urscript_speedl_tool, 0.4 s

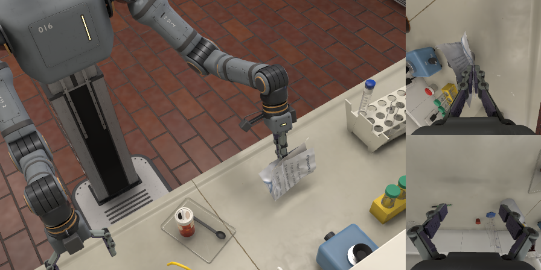R -332 962 418, 14 96 -23, 85 0 53, 106. L 132 1020 732, 13 91 -38, -29 40 87, 2. Camera 2029, -6 78 63, 100 8 0

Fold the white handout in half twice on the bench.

speedl(in_tool([0.000, 0.000, 0.000, 0.00, 0.00, 0.00]), a=5) # right
rq_move(0) # right
speedl(in_tool([-0.002, -0.003, 0.007, -0.07, -0.01, -0.02]), a=5) # left
rq_move(250) # left
